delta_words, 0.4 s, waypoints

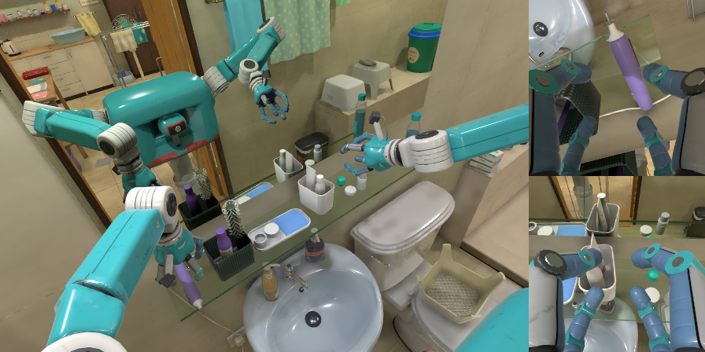R 173 459 634, -52 47 71, 76 63 15, 40, tips 0 -26 123, 26 0 123, 0 27 123, -27 0 123. L -245 551 390, -3 100 8, -58 5 -81, 62, tips 0 38 123, 37 0 123, 0 -37 123, -37 0 123. Camera 679, -7 62 78, 99 12 0

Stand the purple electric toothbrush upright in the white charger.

R right 0 open 1t500500500i500500500m500500500r500500500 L left 15 down 20 away 9 ccw 22 tipright 1 open 1t500500500i500500500m500500500r500500500
